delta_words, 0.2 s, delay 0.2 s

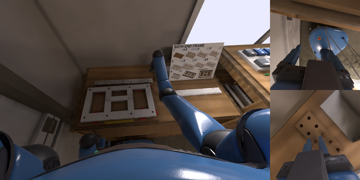R 200 646 660, 16 94 30, 88 0 -47, 27. L -230 758 57, 0 100 0, 100 0 8, 94. Base. Head -4 56. Camera 1502, 0 83 56, 100 0 0

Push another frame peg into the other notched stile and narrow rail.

R down 8 tipaway 0 close 27 L right 0 B500500500
